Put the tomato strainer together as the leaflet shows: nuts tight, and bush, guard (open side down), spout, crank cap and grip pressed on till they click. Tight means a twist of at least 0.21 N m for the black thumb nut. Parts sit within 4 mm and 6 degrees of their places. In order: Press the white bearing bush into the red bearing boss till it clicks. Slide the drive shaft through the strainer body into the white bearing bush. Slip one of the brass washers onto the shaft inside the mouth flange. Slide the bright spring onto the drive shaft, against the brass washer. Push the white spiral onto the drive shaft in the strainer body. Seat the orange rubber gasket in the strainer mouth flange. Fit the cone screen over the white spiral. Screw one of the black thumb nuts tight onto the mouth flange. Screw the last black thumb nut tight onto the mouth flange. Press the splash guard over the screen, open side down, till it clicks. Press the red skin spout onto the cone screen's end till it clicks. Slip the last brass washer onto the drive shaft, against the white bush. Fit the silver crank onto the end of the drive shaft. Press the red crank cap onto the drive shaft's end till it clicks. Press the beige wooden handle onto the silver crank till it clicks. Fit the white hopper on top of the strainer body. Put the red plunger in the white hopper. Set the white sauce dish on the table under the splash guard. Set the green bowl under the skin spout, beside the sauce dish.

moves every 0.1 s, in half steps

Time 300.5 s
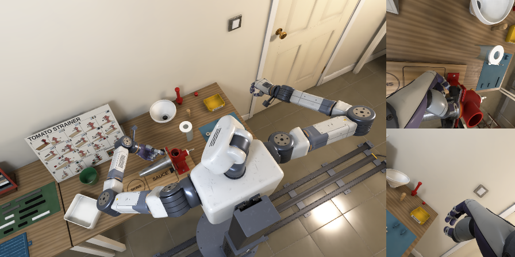C559 R564786473477593530444462573008t515535625i523559625m506559625r490540566l478539560e650730389 L433822404596522481516405472017t515474625i515428626m507457574r491460566l478460559e393773324

L478496549
L486514534i501508499
L498532505
L505532488i500501500
hold
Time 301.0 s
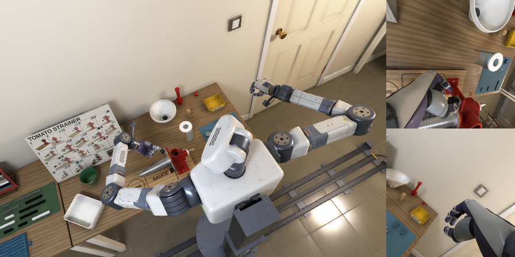C559 R564786473477593530444462573008t515535625i523559625m506559625r490540566l478539560e650730389 L431825410596521482516405472017t516476625i515432625m507457574r491460566l478460559e396775330

L502508495
Lt497497499
hold
L505504493t496495499
L514506475t496495499e493494477
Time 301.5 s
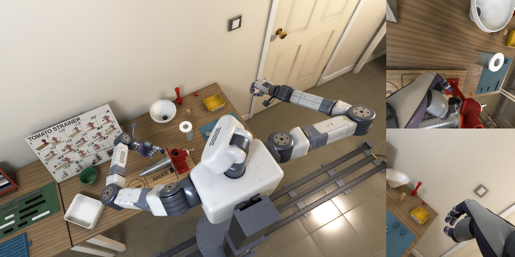C559 R564786473477593530444462574008t515535625i523559625m506559625r490540566l478539560e650730389 L431825409596521482516405472019t517478624i515431625m507457574r491460566l478460559e396775329

L523506457t495494499
L523494457
L512478476t496492499
L497466508t501499500
L485470532t502502501
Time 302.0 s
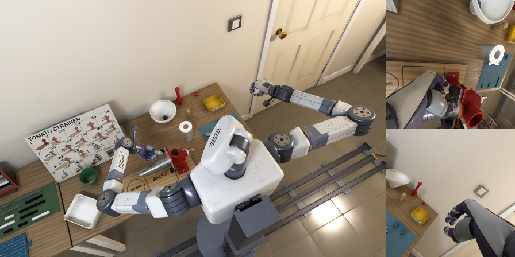C559 R564786473477593530444462573008t515535625i523559625m506559625r490540566l478539560e650730389 L434822403596522482516405472013t512472624i515430626m507457574r491460566l478460559e393772323

L478486545i500501500
L479504547i501506499
L490526523t501501500i501509499
L503538494i501503500
L517532467i500501500
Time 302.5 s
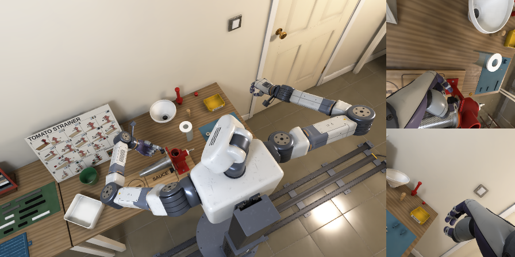C559 R564786473477593530444462574008t515535625i523559625m506559625r490540566l478539560e650730389 L431825410596521481516405472016t515476625i515432625m507457574r491460566l478460559e395774330

L522516455i500499500
L524496456
L514474475t497493499
L496462509
L483466532t500499500
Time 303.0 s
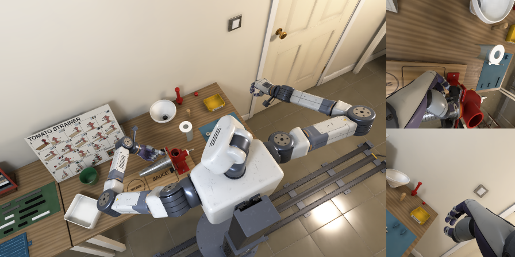C559 R564786473477593530444462573008t515535625i523559625m506559625r490540566l478539560e650730389 L434822403596522481516405472016t515475624i515430626m507457574r491460566l478460559e394773323

L478486545
L478504545i501507499
L489526522i501509499
L501538493i500503499
L514532466i499500500e496504471
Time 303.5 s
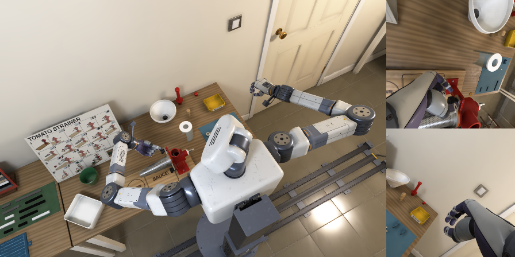C559 R564786473477593530444462574008t515535625i523559625m506559625r490540566l478539560e650730389 L431825410596521481516405472015t515475624i515432625m507457574r491460566l478460559e396774330

L521516453i500499500e489496456
L524498456e487490457
L514476475t496494499
L497462506t499498499
L484468531
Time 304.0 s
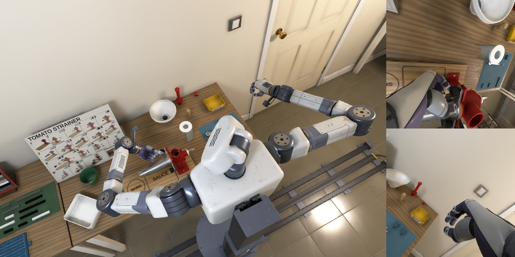C559 R564786473477593530444462573008t515535625i523559625m506559625r490540566l478539560e650731389 L434822403596522481516405472016t514475624i515430625m507457574r491460566l478460559e393772323

L480486544t501500500i500501500
L481504546i501507499
L493526522i501508499
L504538491
L516532465i499500500
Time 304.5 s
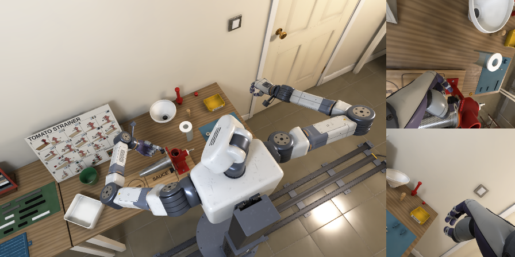C559 R564786473477593530444462574008t515535625i523559625m506559625r490540566l478539560e650730389 L431825410596521481516405472016t516476624i515432625m507457574r491460566l478460559e395774329

L521514453i500499500
L523496457t496496500i500499500
L512474476t496494499
L497462508t499498500
L485466532
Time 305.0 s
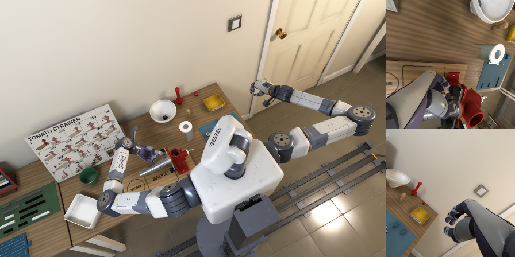C559 R564786473477593530444462573008t515535625i523559625m506559625r490540566l478539560e650731389 L434822403596522482516405472016t514475624i515430625m507457574r491460566l478460559e393773322

L478488545
L476504546t501501500i501507499
L490526523i501509499
L502538495
L515532468i500501500
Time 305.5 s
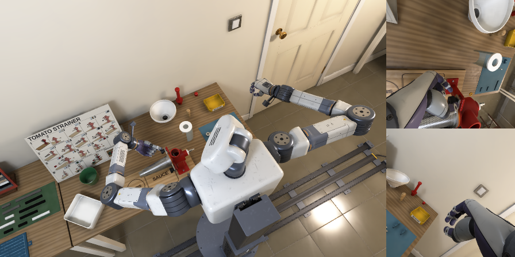C559 R564786473477593530444462574008t515535625i523559625m506559625r490540566l478539560e650730389 L431825410596521481516405472016t516476624i515432625m507457574r491460566l478460559e396774330

L519512454i500499500
L523494457t497495499e485486458
L514474475t497494499
L497464508
L486470530t500500501
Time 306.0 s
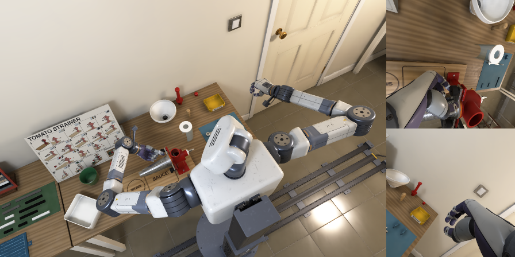C559 R564786473477593530444462573008t515535625i523559625m506559625r490540566l478539560e650731389 L434822403596522481516405472016t515475624i515430625m507457574r491460566l478460559e393772323

L478488545t500501500
L476502546i501507499
L486508530i501509499
Li500503500
L500502500
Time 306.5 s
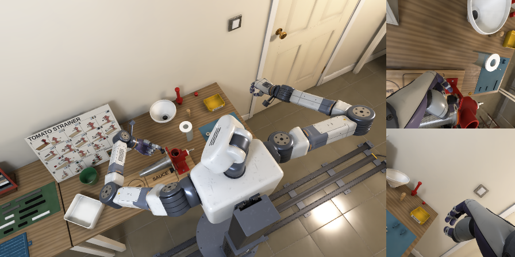C559 R564786473477593530444462574008t515535625i523559625m506559625r490540566l478539560e650731389 L430822411596522481516405472016t515476624i515432625m507457574r491460566l478460559e395773330

Li500499500
hold
L503510496
L506526490
L512532476
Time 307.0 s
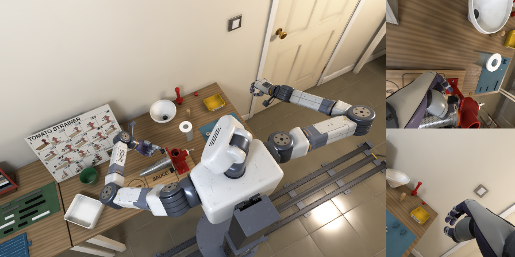C559 R564786473477593530444462573008t515535625i523559625m506559625r490540566l478539560e650731389 L431824410596522481516405472016t515476624i515431625m507457574r491460566l478460559e395774330

L520522460
L522504455t499497500
L517484464t498493500
L503466494
L490464521t500499500
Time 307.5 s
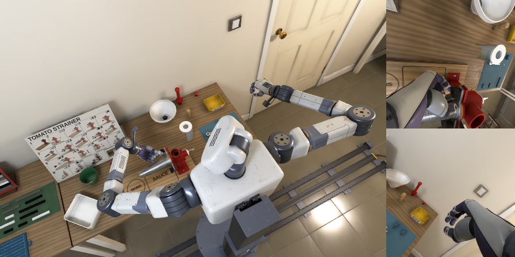C559 R564786473477593530444462573008t515535625i523559625m506559625r490540566l478539560e650731389 L434823403596522482516405472016t515475624i515431625m507457574r491460566l478460559e393773322

L481478541
L477496548
L484514535i501508499
L499534507i501506500
L513538477i500501500
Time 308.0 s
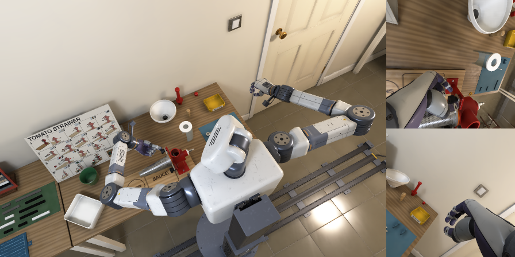C559 R564786473477593530444462574008t515535625i523559625m506559625r490540566l478539560e650731389 L431824410596522481516405472015t515475624i515432625m507457574r491460566l478460559e395774330

L522524455
L524506451
L521486462t497493499
L503466494
L489464522t500499500e492482515
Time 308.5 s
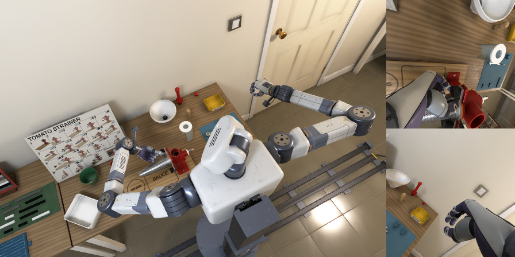C559 R564786473477593530444462573008t515535625i523559625m506559625r490540566l478539560e650731389 L434823402596522482516405472015t515475624i515431625m507457574r491460566l478460559e394773322

L480476540
L477496548t500501500
L483516536i501508499
L496534509i501508499
L510536479i500502500
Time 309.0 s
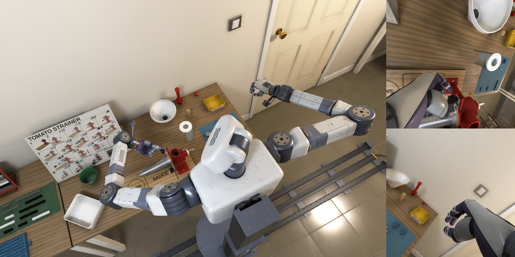C559 R564786473477593530444462574008t515535625i523559625m506559625r490540566l478539560e650731389 L431824410596522481516405472016t515475624i515432625m507457574r491460566l478460559e395774330

L519524459
L524506454t498496500i500499500
L520486465t497493499i500499500
L506476495t498498500i500497500
L490490521t500502500i500497500
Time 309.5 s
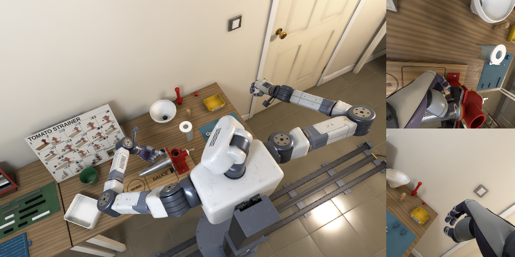C559 R564786473477593530444462573008t515535625i523559625m506559625r490540566l478539560e650731389 L434824403596522482516405472016t515475624i515431625m507457574r491460566l478460559e394773322

L485506528490500494500t500504500i500496500
L490510519469500484500
L497506506453500475500t500502500
L501506502445500472500
L502504499458500479500t500494500i499505500
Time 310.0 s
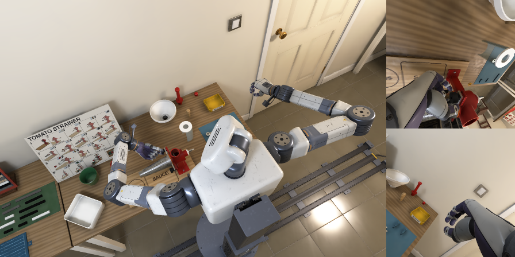C559 R564786473477593530444462574008t515535625i523559625m506559625r490540566l478539560e650731389 L432825406598503479502400498022t515479624i515427625m507457574r491460566l478460559e398776336

L502502499477500490500t500494500
Li500505500
L499500498t500501500i500505500
Lt500501500i500505500
Li500505500
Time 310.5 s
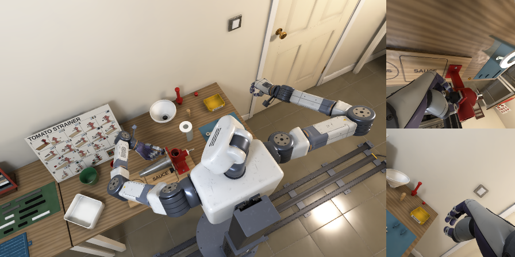C559 R564786473477593530444462573008t515535625i523559625m506559625r490540566l478539560e650731389 L432824406598496479498400508015t515476625i515434626m507457574r491460566l478460559e400777340

Li501506500
Lt501493498i501507498
Lt502481495i503517494m500500498r499500498l501500498
Lt503471490i505527488m500500497r500500497
Lt503470489i505529486m500500497r500500497l501500497
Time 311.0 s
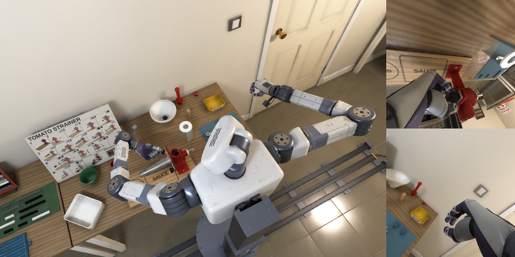C559 R564786473477593530444462573008t515535625i523559625m506559625r490540566l478539560e650731389 L433824406598496479498400508011t515473624i515437625m507457572r490460564l479460557e400777340

Lt503470489i506530486m500500497r500500497
Lm500500497r500500497l500500498
Lm500500497r500500497l500500498
Lm500500497r500500497l500499498
L497500504503500501500
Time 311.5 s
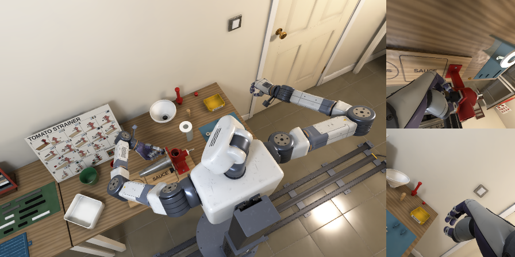C559 R564786473477593530444462573008t515535625i523559625m506559625r490540566l478539560e650731389 L433824406598496479498400508010t515473624i515438625m507457568r490460559l479460554e400777340

L497498504512500505500m500500497r500499497l500499498
L497498504523500510500
L497496504531500516500m500500497l500499498
L497496504533500517500m500499498r499499499
L497494504533498517500e479484459
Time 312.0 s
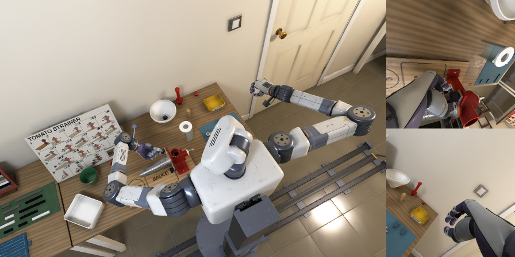C559 R564786473477593530444462573008t515535625i523559625m506559625r490540566l478539560e650731389 L433824406597510479508401488010t515472624i515438625m507456564r490459557l478458551e397776333

L497494504533498517500
L497494504533500517500m500499499r500498499
L497494504533500517500
L497494504533498517500
L496494502535498516500
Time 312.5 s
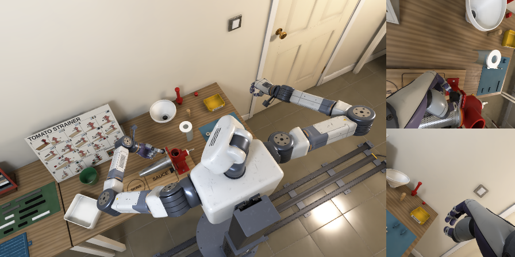C559 R564786473477593530444462573008t515535625i523559625m506559625r490540566l478539560e650731389 L432824406595528484521410462011t516472624i515437625m507455563r490457556l478458551e393773323

L498494501535500516500
L500494500533500517500
L500494500533500517500
L500494500531498516500t500473490
L498496501521498510500
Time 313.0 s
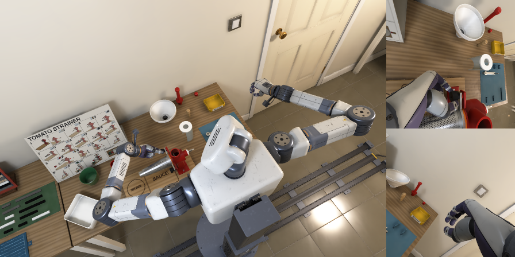C559 R564786473477593530444462573008t515535625i523559625m506559625r490540566l478539560e650731389 L432824406590543494531426440010t517471623i515437626m507455563r490457556l478458551e392771313

hold
L499498503503500501500
hold
hold
L500500500500500500500
hold
hold
Lt498474490i506532485
L500500500
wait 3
Lt498481494i504523491
Lt499494499i501507498
L501498502t500501500i500499500
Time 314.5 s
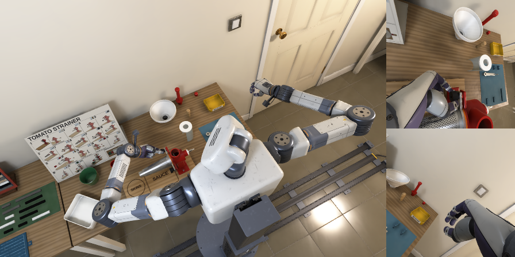C559 R564786473477593530444462573008t515535625i523559625m506559625r490540566l478539560e650730389 L432824406590544494532427439011t517472624i515436626m507455563r490457556l478458551e392770311

L501498502503500501500t500503500i500497500
Lt500504500i500497500
hold
L498498501t500501500i500498500m500500501r500501501l500500501
L493490508t499500500m500501505r500502504l501502503
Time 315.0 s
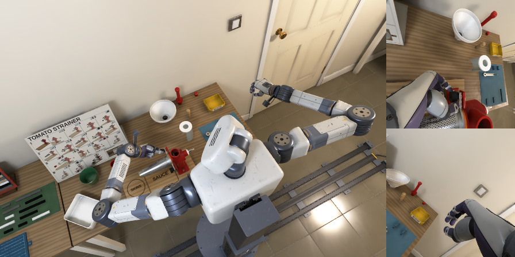C559 R564786473477593530444462573008t515535625i523559625m506559625r490540566l478539560e650731389 L433823406590544495532428438017t517476624i515432626m507455563r490457556l478458551e392770311

L490486516m500502507r500501503l500501503
L491502518t498500501m499502508r500501506l500502505
L496522509m499500506l500501504
L506534486m500499504l500500503
L516530465r500500502l501500502
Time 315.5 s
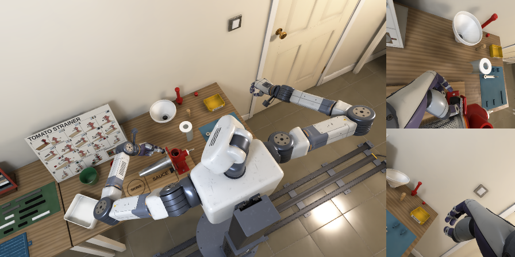C559 R564786473477593530444462573008t515535625i523559625m506559625r490540566l478539560e650730389 L431824409590544496532428438022t519480625i515431626m506457573r490459563l478461557e392771313

L524516456t495494499m500500501r500500502
L518488470t495492499
L504462495t499497500r500501501l500500501
L493456517t500501500r500501501
L483470536
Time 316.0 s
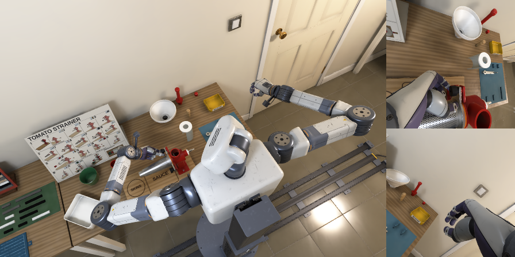C559 R564786473477593530444462573008t515535625i523559625m506559625r490540566l478539560e650731389 L434822403590544495532428439018t514474624i514425626m506457574r490460565l479461559e391769309

L478486545i502507499
L485516528i501509498
L497536508i500503499m500500501
L509542482i499500500
L517534467i500499500
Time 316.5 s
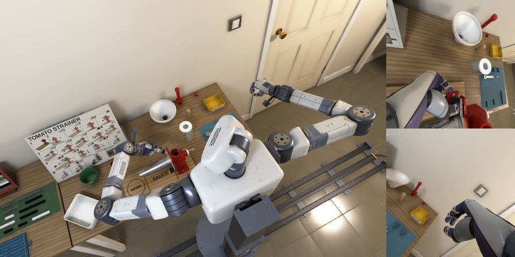C559 R564786473477593530444462573008t515535625i523559625m506559625r490540566l478539560e650730389 L430824409590544495532428438019t519479625i515432625m506457574r490460566l479461559e393772313

L524518459t495496500i500499500
L526502464t491498500i500497500
L507484496t493499500
L489486522491500496500t499503500i500496500
L484500526452500477500i500498500
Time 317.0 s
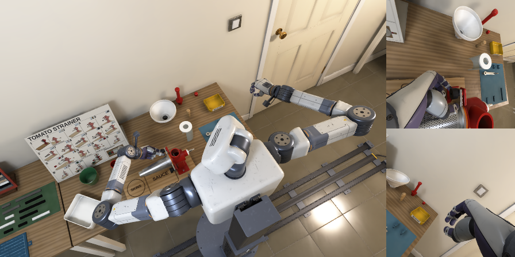C559 R564786473477593530444462573008t515535625i523559625m506559625r490540566l478539560e650731389 L433824405590543494531427439020t514477624i515428625m506457574r490460566l479461559e392771311

L491510514416500460500
L497512506400500450500
L500510504403500451500t501495500i500503500e541518636
L503504501430502464500t501494500i500504500e535510599
Li500504500
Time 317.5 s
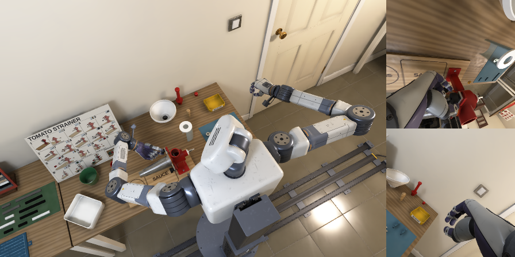C559 R564786473477593530444462574008t515535625i523559625m506559625r490540566l478539560e650730389 L432824407598499479499400504018t515476625i515429625m506457574r490460566l479461559e399776339

Lt500501500i500504500
L499500498498500501500t500501500i500504500
Li500504500
Li500504500
Li500504500
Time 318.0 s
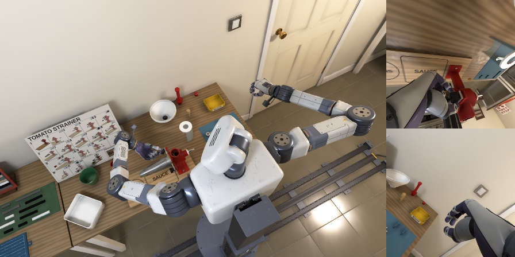C559 R564786473477593530444462573008t515535625i523559625m506559625r490540566l478539560e650730389 L432824406598497479498400508015t515476625i515435625m506457574r490460566l479461559e400776340

Li500505500
Lt500495499i500503499
Lt501483496i502514495m500500498r500499498l500500498
Lt502473491i504525489m500500497r500500497
Lt503469489i505529487m500500497r500500497l501500497
Lm500500497r500500497
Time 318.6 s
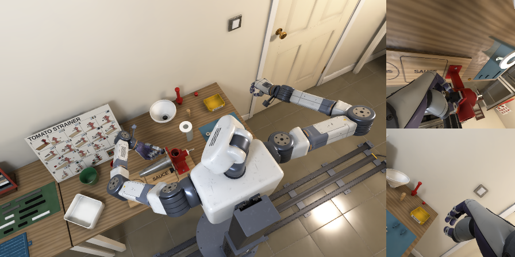C559 R564786473477593530444462573008t515535625i523559625m506559625r490540566l478539560e650730389 L432824407598497479498400508010t514473624i516438625m506456572r490460563l479461557e400776340

Lt504470489m500500497r500500497l501499498
Lm500500497r500500497l501499498
Li504529487m500500497r500500497l500500498
Lm500500497l500500498
Lt503472490i504527488m500500497r500499497l500500498
L500500500502500499500t503474491i504525490m500500497l500499498
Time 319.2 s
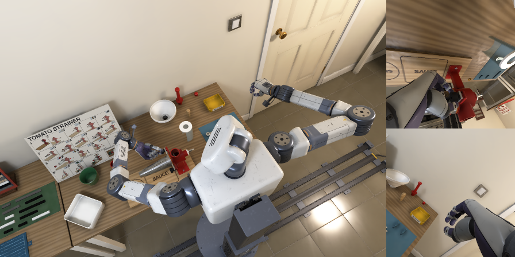C559 R564786473477593530444462573008t515535625i523559625m506559625r490540566l478539560e650730389 L432824407598497479498400508011t515473624i515438625m507456566r490460558l479460553e400776340

L500500500511500503500t504474491m500500497l500499498
L500498500521500510500t504473490i504526489m500499498r499499499
L502496504530500514500t502470488i500528486l500499499
L502496504533500517500m500499499r499498499
L500496500533500517500
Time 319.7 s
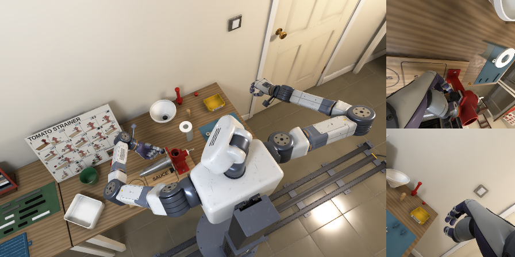C559 R564786473477593530444462573008t515535625i523559625m506559625r490540566l478539560e650730389 L432824406597508479506401491010t517472624i516438625m507455563r490458556l478458551e397775334

L501496502533498517500
L501498502533498517500
L502498504532500517500t498473490i504530486
L502498504525500514500
L502498504519500510500
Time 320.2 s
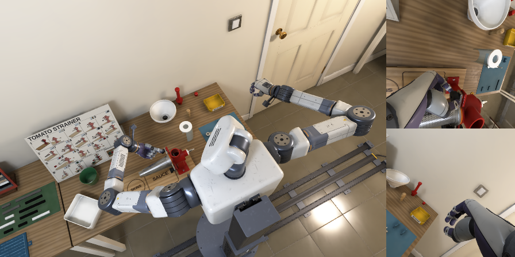C559 R564786473477593530444462573008t515535625i523559625m506559625r490540566l478539560e650730389 L432824406595525483518408466010t520471623i515437625m507455563r490457556l478458551e394774324

L501500502515498508500
L501500502513498507500
L501500502500500500500t496474491
hold
hold
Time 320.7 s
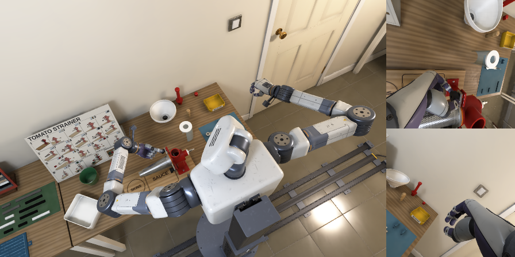C559 R564786473477593530444462573008t515535625i523559625m506559625r490540566l478539560e650731389 L432824406595527484520410462009t520470623i515436626m507455563r490457556l478458551e394773322

hold
Lt495474491i506532485
hold
L501500502506500503500
L500500500513500507500
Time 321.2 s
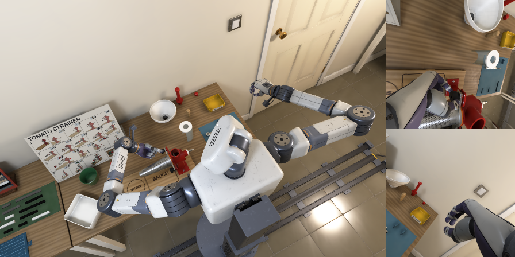C559 R564786473477593530444462573008t515535625i523559625m506559625r490540566l478539560e650730389 L432824406595528484520410462010t519470624i515436626m507455563r490457556l478458551e394773322

L500500500516500510500
L500500500519500510500
L500500500516500510500t494474490
L500500500513500507500
L500500500507500505500
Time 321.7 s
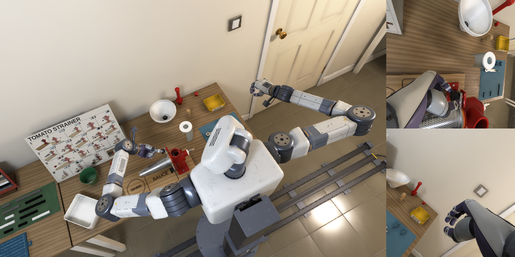C559 R564786473477593530444462573008t515535625i523559625m506559625r490540566l478539560e650730389 L432824406593535488525417451009t519470624i515436626m507455563r490457556l478458551e393773317

L500500500506500503500
L500500500506498503500t493475490
L500500500499500498500
hold
Lt491476491
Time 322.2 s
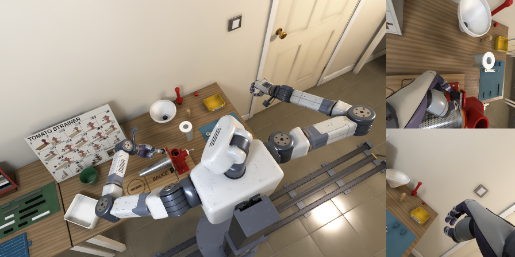C559 R564786473477593530444462573008t515535625i523559625m506559625r490540566l478539560e650731389 L432823406593534488525416451009t519470623i515436626m507455563r490457556l478458551e393773317

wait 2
Lt495487496i503517494
L500502500t501500500i500501500
Lt500502500i500498500
L500502500501500502500t499504500i500496500
Lt498510500i500489499m500500502r500501502l500501501
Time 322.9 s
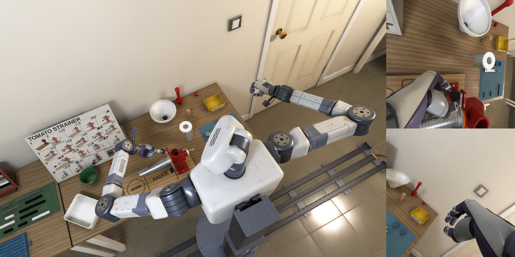C559 R564786473477593530444462573008t515535625i523559625m506559625r490540566l478539560e650730389 L432824406593535488525417451015t519474624i515432626m507455563r490457556l478458551e393773317

Lt496513500i500489499m500503504r501503503l500500503
Lt496509501i500493500m500502507r500502506l500501503
Lt497503501i500498500m500501507r500501504l501502506
Li500501500m500500506
Lt500498500m500499504r500500502l500500503
